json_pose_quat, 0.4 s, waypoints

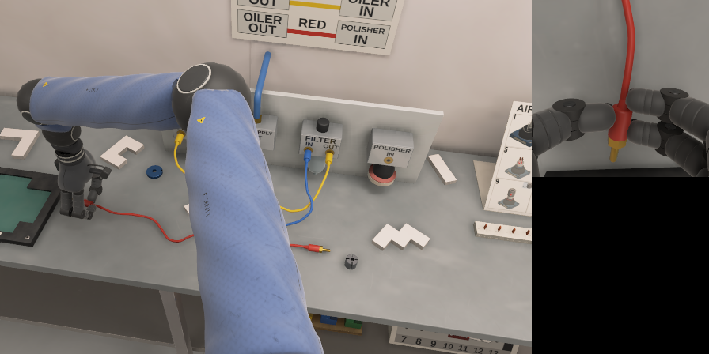R 744 334 921, -1 1 -100, -100 8 1, 8, tips 0 -15 157, 15 14 159, -15 16 160. Base. Camera 77 -196 1883, 66 8 -75, 16 -99 3
{"arm": {"position": [0.744, 0.334, 0.921], "rotation": [0.001, 0.679, -0.734, -0.006], "gripper": 0.008, "thumb": [0.000, -0.015, 0.157], "index": [0.015, 0.014, 0.159], "middle": [-0.015, 0.016, 0.160]}, "base": [0.000, 0.000, 0.000]}

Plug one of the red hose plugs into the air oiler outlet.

{"arm": {"position": [0.753, 0.298, 0.987], "rotation": [0.017, 0.567, -0.823, -0.037], "gripper": 0.000, "thumb": [0.000, 0.004, 0.145], "index": [0.015, -0.004, 0.150], "middle": [-0.015, -0.004, 0.149]}, "base": [0.000, 0.000, 0.001]}
